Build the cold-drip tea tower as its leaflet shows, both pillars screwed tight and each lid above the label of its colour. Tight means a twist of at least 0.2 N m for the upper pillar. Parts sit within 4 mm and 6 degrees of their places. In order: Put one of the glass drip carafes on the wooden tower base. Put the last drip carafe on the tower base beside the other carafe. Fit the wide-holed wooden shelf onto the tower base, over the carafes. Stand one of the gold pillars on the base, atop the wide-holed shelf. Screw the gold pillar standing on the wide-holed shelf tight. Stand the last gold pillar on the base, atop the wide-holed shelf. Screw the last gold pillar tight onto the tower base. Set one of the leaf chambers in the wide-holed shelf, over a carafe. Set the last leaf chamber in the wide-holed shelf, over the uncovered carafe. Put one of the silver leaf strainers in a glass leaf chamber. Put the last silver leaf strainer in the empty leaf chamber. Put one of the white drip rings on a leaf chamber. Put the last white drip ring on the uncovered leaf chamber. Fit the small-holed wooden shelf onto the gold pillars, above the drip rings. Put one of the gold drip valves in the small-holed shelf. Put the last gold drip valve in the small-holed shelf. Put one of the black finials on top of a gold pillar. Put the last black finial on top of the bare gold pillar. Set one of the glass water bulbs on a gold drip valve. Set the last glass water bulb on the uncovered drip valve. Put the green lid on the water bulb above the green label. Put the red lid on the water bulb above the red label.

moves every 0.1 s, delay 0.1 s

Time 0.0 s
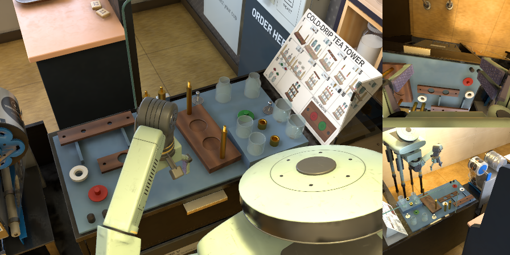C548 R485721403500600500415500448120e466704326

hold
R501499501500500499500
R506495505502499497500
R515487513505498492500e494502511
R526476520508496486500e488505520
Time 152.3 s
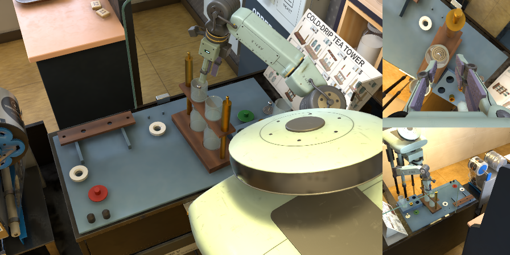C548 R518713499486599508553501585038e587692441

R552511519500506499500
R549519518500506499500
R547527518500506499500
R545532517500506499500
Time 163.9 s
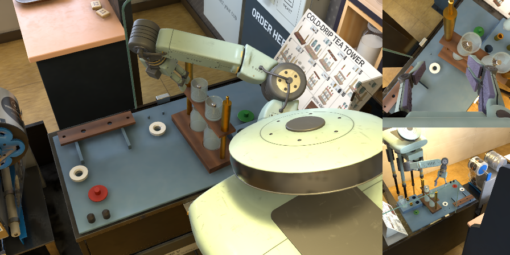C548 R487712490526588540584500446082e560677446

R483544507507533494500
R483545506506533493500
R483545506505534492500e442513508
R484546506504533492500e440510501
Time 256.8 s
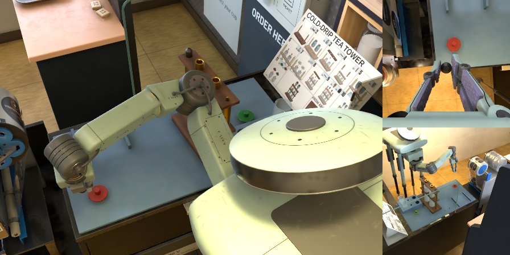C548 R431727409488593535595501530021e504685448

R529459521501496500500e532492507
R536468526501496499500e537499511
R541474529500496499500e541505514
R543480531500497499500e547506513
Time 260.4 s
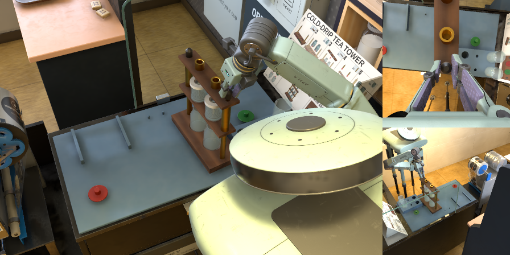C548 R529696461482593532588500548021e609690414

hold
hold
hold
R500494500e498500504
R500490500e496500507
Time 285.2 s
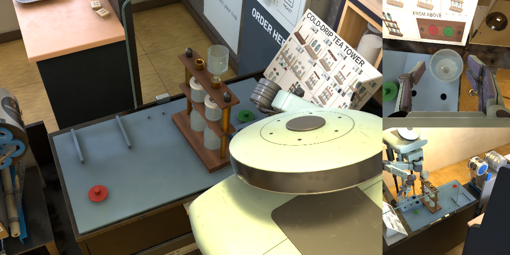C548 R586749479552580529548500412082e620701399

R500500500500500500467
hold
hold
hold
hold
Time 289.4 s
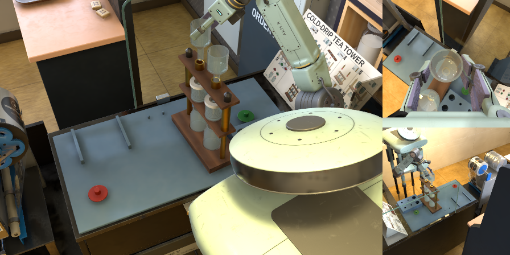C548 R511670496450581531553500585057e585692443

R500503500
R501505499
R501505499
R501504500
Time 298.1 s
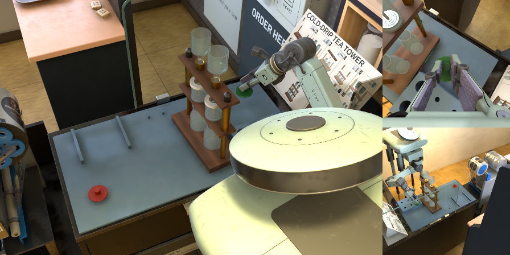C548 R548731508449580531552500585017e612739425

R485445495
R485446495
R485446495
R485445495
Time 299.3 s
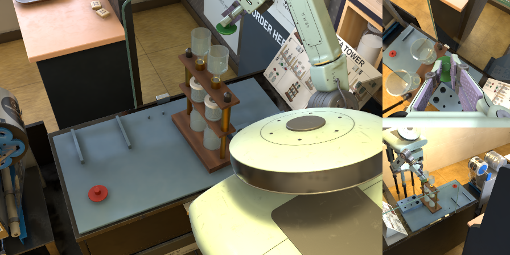C548 R528664501449580531552500586017e591688436

R463484487e480490508
R463497487e487499509
R472507490
R485513495
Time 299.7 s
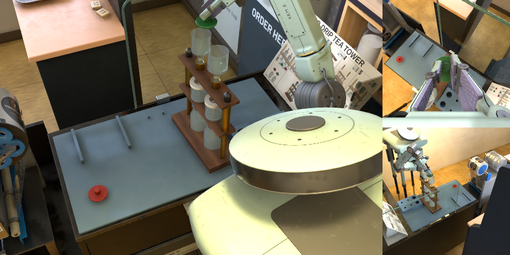C548 R513658496449580531552500585017e582682438

R497512499
hold
hold
hold
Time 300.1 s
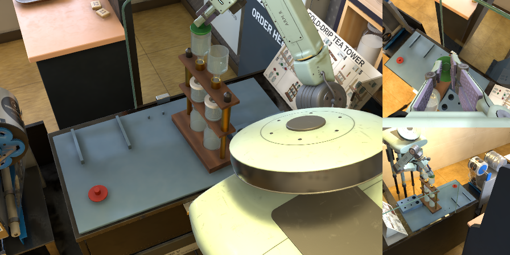C548 R511662496449580531552500585017e583684439

hold
R501501500500500501500
R501503499501500502500
R501505499502500503500
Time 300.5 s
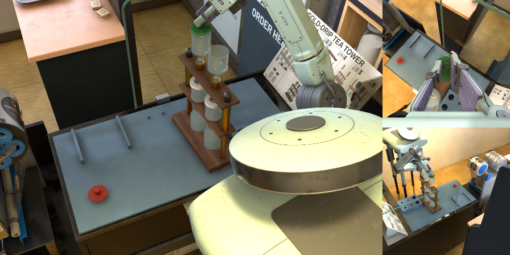C548 R511662496448580531552500585017e584685439

R501505499
R501505500
R500505500
R500506500
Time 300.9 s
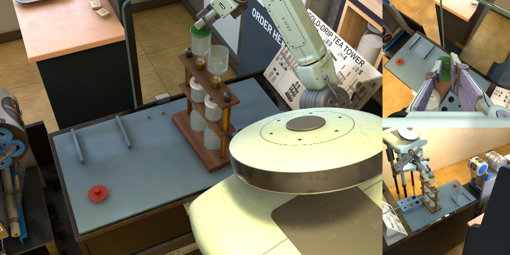C548 R511665495446578533552500585017e586688439

R500505500
R500504500
hold
R500501500
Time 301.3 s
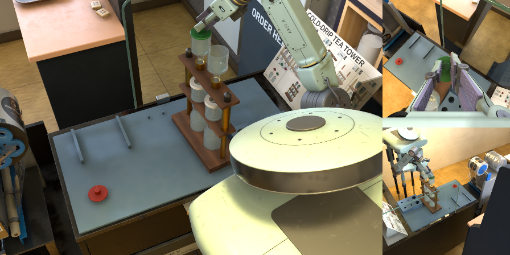C548 R511666495446578533552500585017e587689439

hold
hold
R500501500500500500525
hold
hold
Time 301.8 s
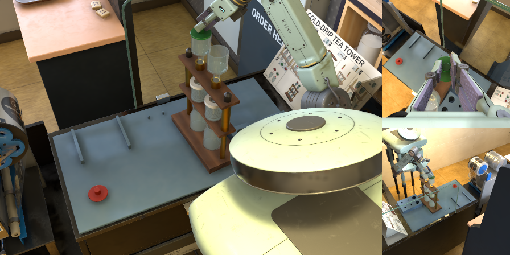C548 R511666495447578533552500585018e587689439

hold
hold
hold
R501497499
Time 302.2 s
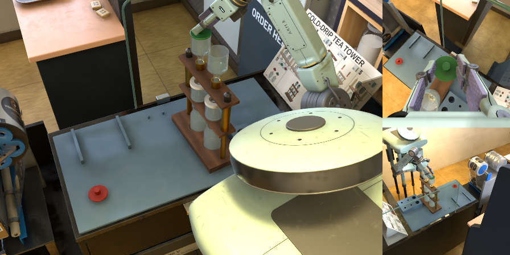C548 R511667495447578533552500585042e588689439

R505492497
R507485492
R506477485
R500471476
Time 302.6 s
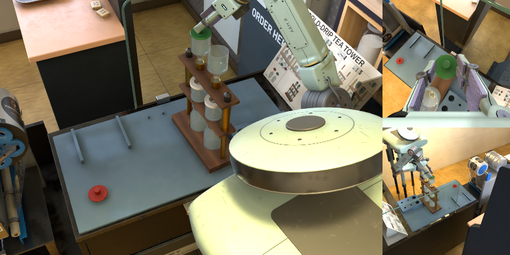C548 R513664494446578533552500585042e587687438

R495468471e487483498
R492470471e484485501
R493479479e486489502
R496487487e490494502
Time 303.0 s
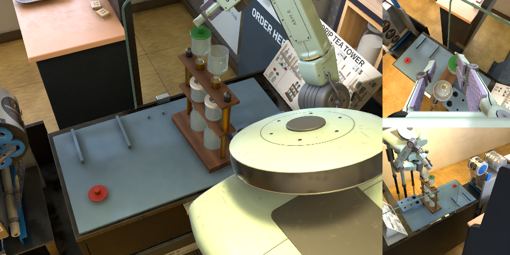C548 R511651483446578533552500585042e583681437

hold
hold
hold
Re498502504
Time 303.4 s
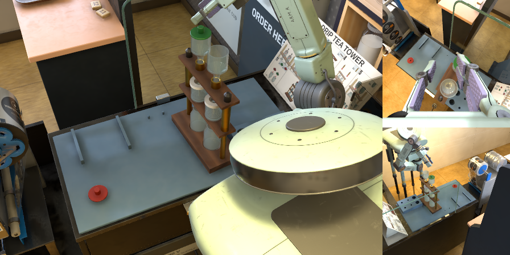C548 R510648480447578533552500585042e581679437

Re493505510
R499500500e488508514
Re489507512
R500500500
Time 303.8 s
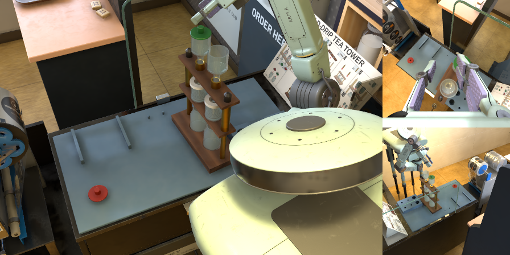C548 R510648480446578533552500585042e578681440

hold
hold
hold
B499501500
B492507500
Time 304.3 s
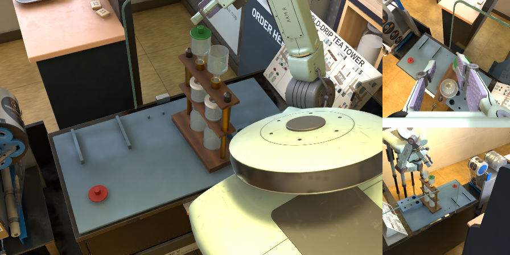C548 R510648480447578533552500585042e577682442

B480516500
B468526500
B462532500
B460535500
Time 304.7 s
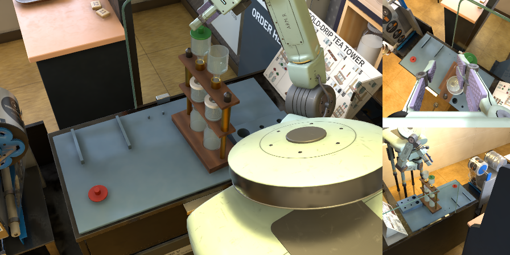C548 R509648471446578532552500585042e576682433

B463532500
B471524501
B481515500
hold
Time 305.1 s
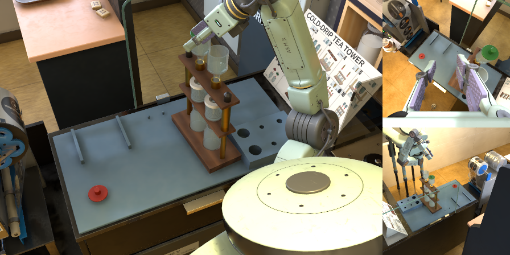C548 R506648450447578533552500585042e573682413

hold
hold
hold
hold
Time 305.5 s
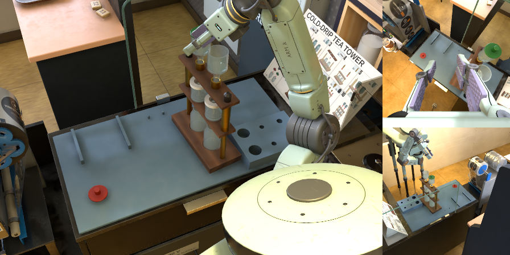C548 R506648449447578533552500585042e572682411

hold
hold
R496504499e505500497
R490512497e511503495
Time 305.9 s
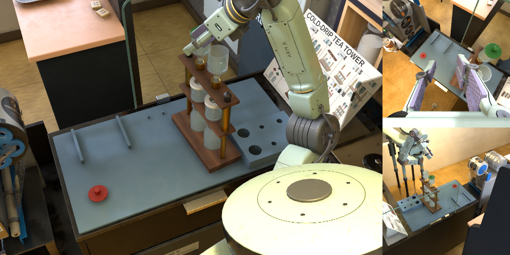C548 R506648449447578533552500585042e572682411

R482526495
R476537493
R472543492
R470545491
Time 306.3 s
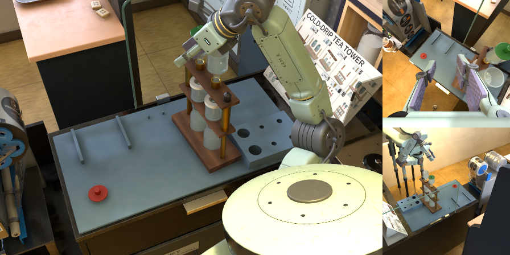C548 R499657447447578533552500585042e576687412

R470546491
R469546491
R470545492499500499500
R471545491
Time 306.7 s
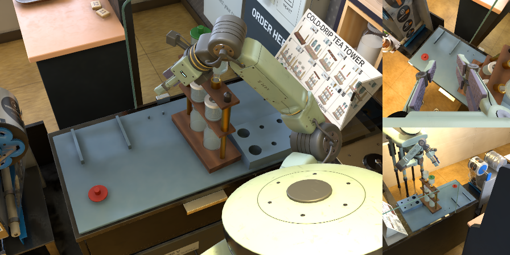C548 R486677444447578533552500585042e578697416

R470546491e494521512
R469547491
R469546491
R470546491
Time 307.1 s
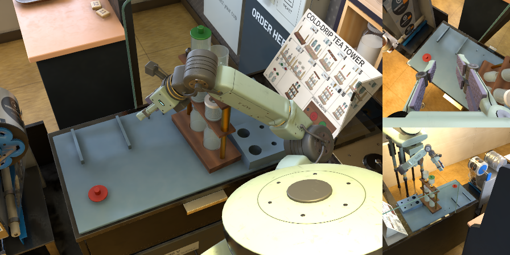C548 R474695440448579533553500585042e576705420

R470545491499499500500
R470545491
R470546491
R470546491500500499500
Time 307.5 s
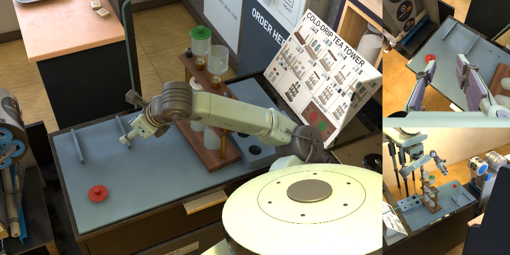C548 R461715437448579532552500585042e571711424

R471545491e480515511
R470545492
R470546492
R470545491
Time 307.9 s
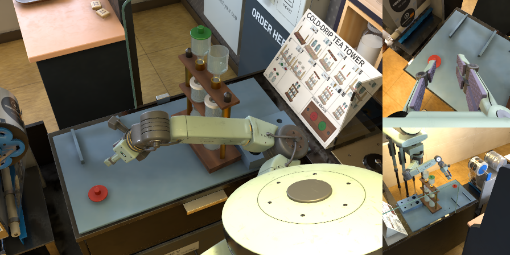C548 R449734433448580531552500585042e563717429

R471544491500500500500
R473542492
R480533495
R488522497
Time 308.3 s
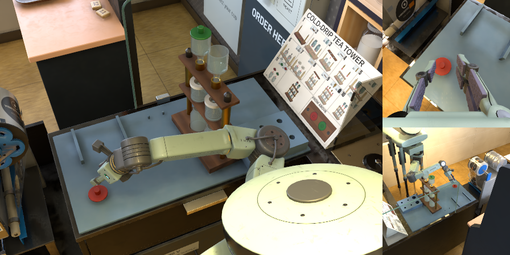C548 R437752430449580531552500585042e553723433

R495510500
hold
hold
hold
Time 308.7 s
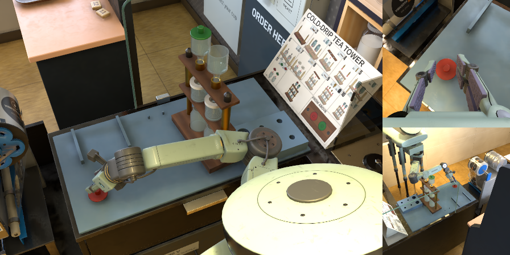C548 R433758429449580531552500585042e550725433

hold
hold
R500499501
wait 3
R499507500
R498514501
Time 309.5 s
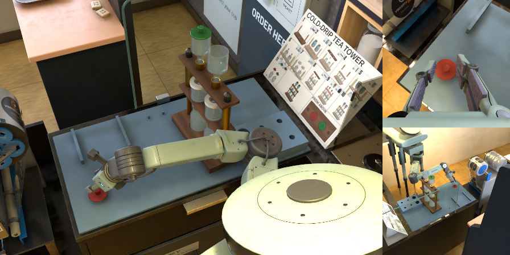C548 R433758429449580531552500585042e551725433

R498520500
R500519500
R501513500
hold
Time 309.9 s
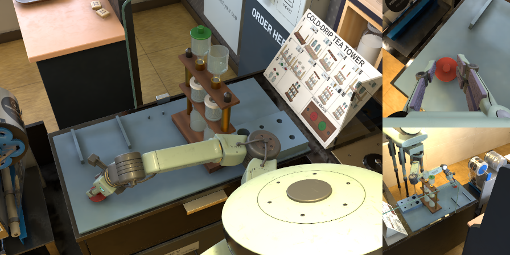C548 R433765429449580531552500585042e551729433

hold
R500500499
R500500499500500500468
hold
hold
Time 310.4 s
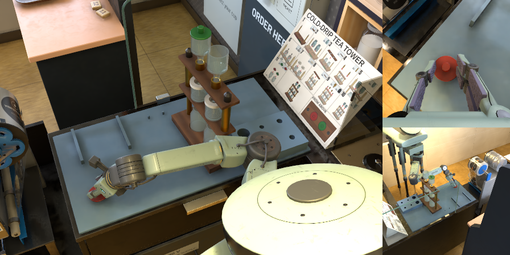C548 R433766429449580531552500585041e551730433

hold
hold
hold
hold
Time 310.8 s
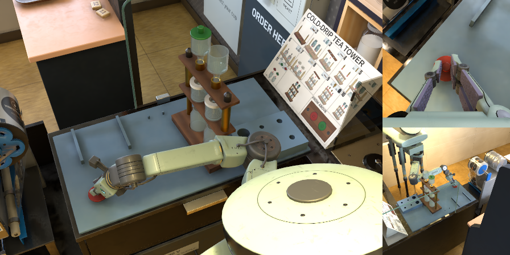C548 R433766429449580531552500585018e551729433

hold
R500499500
R500491501
R502481502
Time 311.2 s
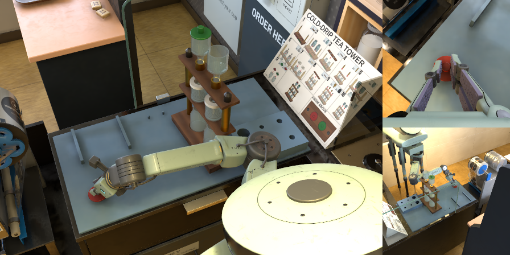C548 R433766429449580531552500585017e551729433

R509466505
R517454509
R522448512
R525449513
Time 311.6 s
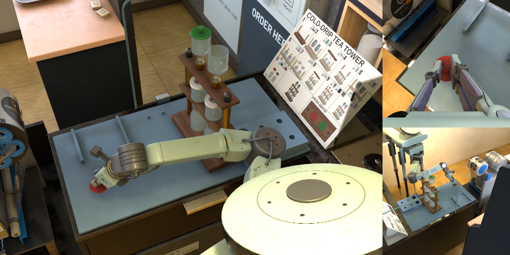C548 R436753431448580532552500585017e554723433

R527448515
R527448515
R526448515
R527448515e512483492
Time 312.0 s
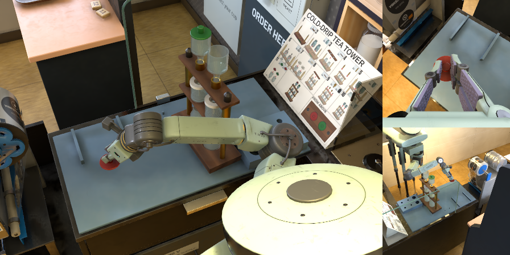C548 R447732437448580531552500585017e562715429

R527449514e510484493
R526450514
R527449515500501499500
R527449515
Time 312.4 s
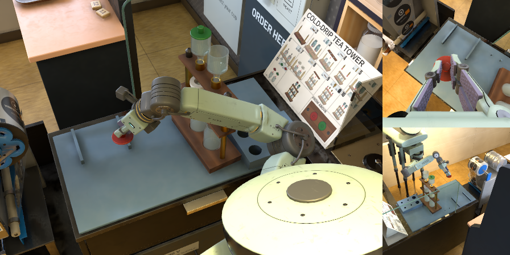C548 R458711442448580531552500586017e567708426

R526450514
R527449515500500500500
R527448515
R526450514
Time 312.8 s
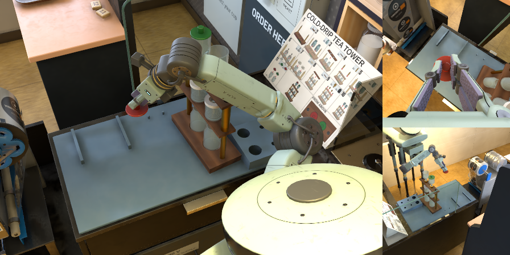C548 R470689448449580531552500585017e569698422

R528452515
R531453517e496479491
R536459520
R541466523
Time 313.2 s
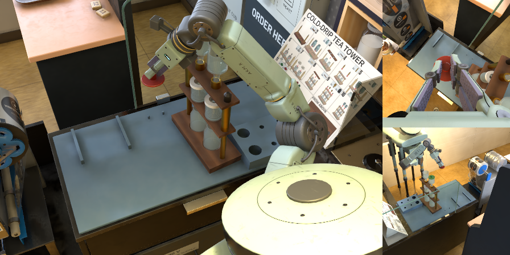C548 R482669454449580531552500586017e568689418

R546476525
R550484527
R552493528
R551499527
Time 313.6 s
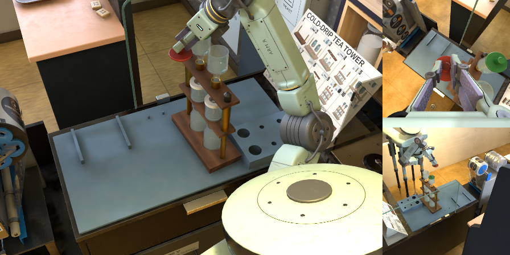C548 R500658464449580531552500586017e570684414

R547504525
R540507522
R523512513
R510513505
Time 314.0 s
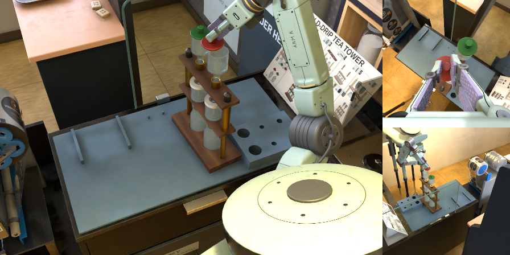C548 R520658474448580531552500586017e575685411

R501509501
hold
hold
hold
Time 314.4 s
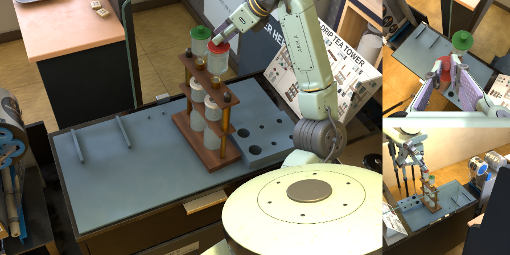C548 R522662475449580531552500585017e578688412

R500501499
R500503499
R500505499
R499506500
R499506500
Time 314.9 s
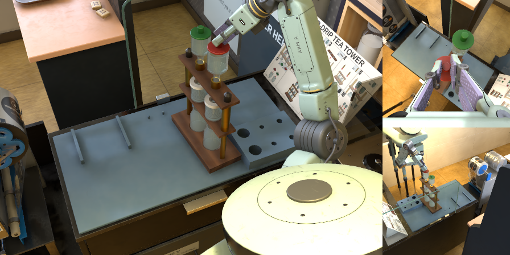C548 R522663475449580531552500585017e579689412

R500505500
R500505500
R500505500e505500497
R500505500e506498495
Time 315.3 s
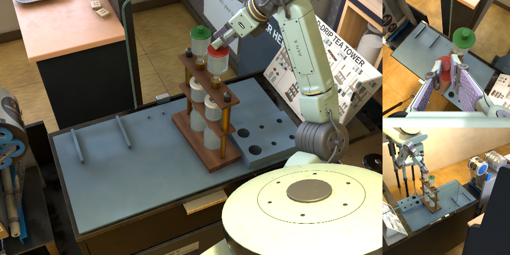C548 R522665475449580531552500585017e580691412

hold
hold
R500503501499500499500
hold
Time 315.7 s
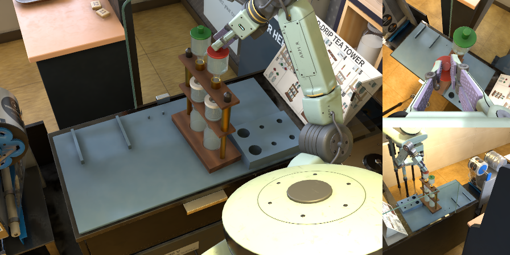C548 R522666475449580531552500585017e581690410

R500500500500500500500
hold
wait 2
R500500500500500500540
R500501501500500500540
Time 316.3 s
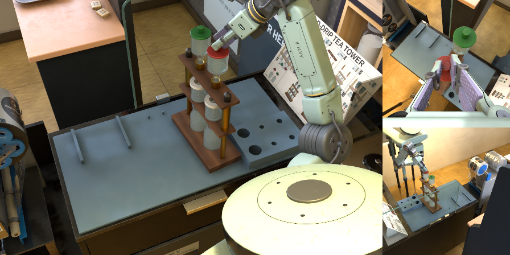C548 R522666475449580531552500585017e581690410

R500503501500500499540
R500503500500500499540
R500501500500500500540
R500500500500500500535
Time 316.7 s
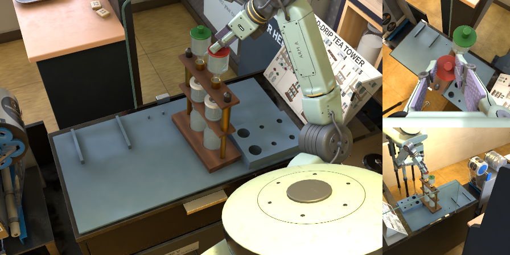C548 R522667475449580531552500585040e581690410

hold
R500500500
hold
hold
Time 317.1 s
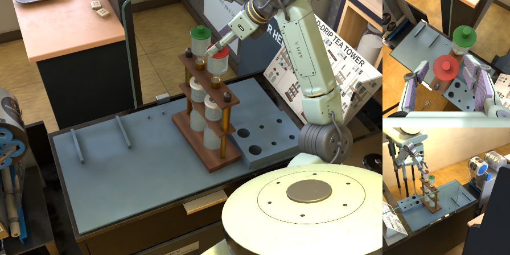C548 R522667475449580531552500585071e581690410

hold
hold
hold
hold
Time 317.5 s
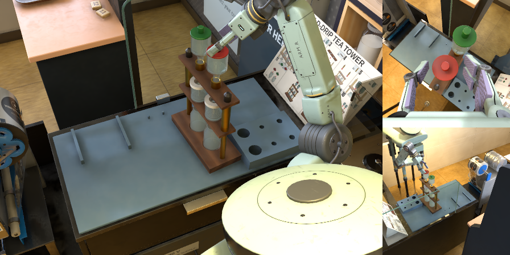C548 R522667475449580531552500585071e581690410

R500499500
R500494500
R500489499
R500485497
